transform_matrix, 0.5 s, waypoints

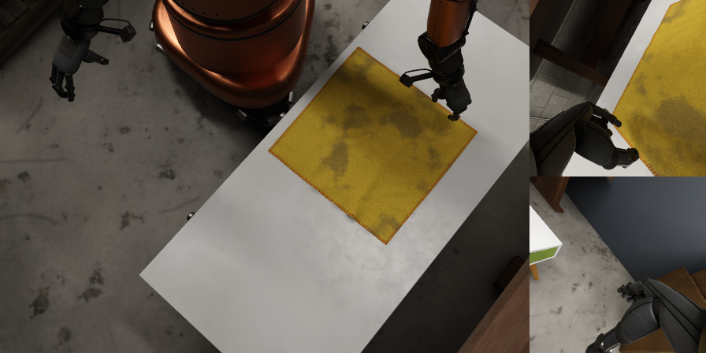R 488 82 715, 0 0 -100, 100 0 0, 81, tips 13 -10 103, 18 89 104, 3 90 105, -11 90 102. L -23 641 501, -11 -11 -99, -16 -98 13, 26, tips 13 -13 105, 13 -66 106, 5 -36 63, -8 -34 56. Camera 595 685 1678, -18 -20 -96, -66 75 -3
right matrix: 0.000 1.000 0.000 0.488 1.000 0.000 -0.001 0.082 -0.001 0.000 -1.000 0.715; gripper: 0.081; thumb: 0.013 -0.010 0.103; index: 0.018 0.089 0.104; middle: 0.003 0.090 0.105; ring: -0.011 0.090 0.102
left matrix: 0.981 -0.161 -0.110 -0.023 -0.173 -0.978 -0.113 0.641 -0.089 0.130 -0.988 0.501; gripper: 0.026; thumb: 0.013 -0.013 0.105; index: 0.013 -0.066 0.106; middle: 0.005 -0.036 0.063; ring: -0.008 -0.034 0.056

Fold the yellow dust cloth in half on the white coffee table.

right matrix: 0.000 1.000 0.000 0.488 1.000 0.000 0.000 0.082 0.000 0.000 -1.000 0.715
left matrix: 0.909 0.417 -0.029 -0.024 0.415 -0.908 -0.058 0.685 -0.050 0.041 -0.998 0.499
